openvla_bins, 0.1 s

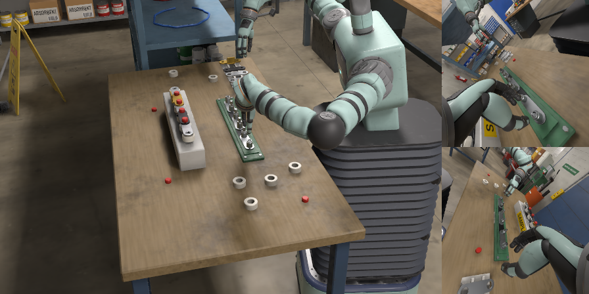R 93 -349 1975, 5 85 53, -47 49 -73, 31, tips 13 18 104, 20 61 105, 5 61 105. L 84 -63 1679, 4 84 53, 12 53 -84, 31, tips 13 -17 104, 20 -61 105, 6 -62 105. Base. Camera 936, -4 -85 -53

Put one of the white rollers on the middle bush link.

128 128 129 128 128 128 98 128 128 128 128 128 128 128 128 128 128 128 128 128 128 128 99 128 128 128 128 128 128 128 128 128 129 129 130
